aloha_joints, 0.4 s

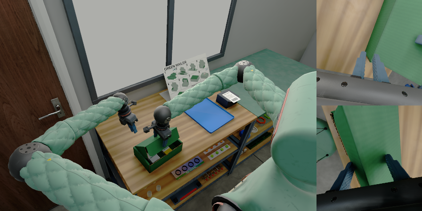R joints 86 32 -100 120 75 -80 -4, 624 -4 153, 10 1 -100, 99 6 10, 69. L joints 92 34 -106 95 108 -74 -21, 764 81 156, -25 -17 -95, -94 -21 28, 16. Torso joints 761. Base. Camera 51 389 1022, 62 -42 -66, -56 -83 0
[1.602, 0.598, -1.855, 1.664, 1.883, -1.286, -0.362, 0.15, 1.504, 0.559, -1.754, 2.095, 1.303, -1.401, -0.062, 0.62, 0.761, 0.000, 0.000, 0.000]

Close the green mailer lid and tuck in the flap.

[1.527, 0.396, -1.889, 1.451, 1.917, -1.389, -0.519, 0.15, 1.505, 0.559, -1.753, 2.097, 1.304, -1.402, -0.060, 0.62, 0.760, 0.000, 0.000, 0.000]
